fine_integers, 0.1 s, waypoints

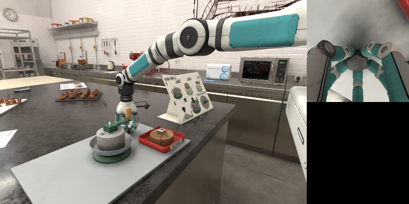R 771 -169 40, 0 0 -100, 26 97 0, 29, tips 0 -23 146, 21 -7 147, 13 18 147, -13 18 147, -22 -7 147. Camera 229 457 411, 51 -82 -27, -85 -53 -1
77107,-16915,4026,-4140,-31124,26,2896,0,-2275,14634,2102,-703,14664,1296,1779,14674,-1340,1830,14683,-2203,-701,14660

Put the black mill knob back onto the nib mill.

77106,-16920,4133,-4137,-31080,-81,1429,0,-1080,14026,305,-111,13665,142,142,13620,-185,186,13633,-294,-50,13606
